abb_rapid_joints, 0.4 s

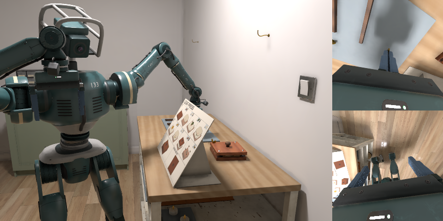R joints 107 32 -70 100 -69 115 -105, 397 -125 334, 0 0 -100, 0 -100 0, 110. L joints 24 133 -100 95 -29 39 5, 11 667 69, -1 0 -100, 98 -19 -1, 2. Torso joints 368. Base. Camera 1178 -250 516, -83 51 -23, 53 85 0
T_ROB_R: MoveAbsJ [106.6,32.3,-69.7,99.9,-69.4,115.4,-105.2], vmax, fine, tool0;
T_ROB_R: g_MoveTo 110.0;
T_ROB_L: MoveAbsJ [24.1,132.6,-99.5,95.0,-28.5,38.7,5.3], vmax, fine, tool0;
T_ROB_L: g_MoveTo 2.0;
Set_torso [368.1];
Set_base [0.0,0.0,0.0];

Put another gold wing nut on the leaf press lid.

T_ROB_R: MoveAbsJ [106.6,32.3,-69.6,99.8,-69.3,115.4,-105.2], vmax, fine, tool0;
T_ROB_L: MoveAbsJ [-0.8,131.7,-76.8,93.9,-14.4,39.2,55.1], vmax, fine, tool0;
T_ROB_L: g_MoveTo 0.0;
Set_base [-0.1,0.0,0.0];
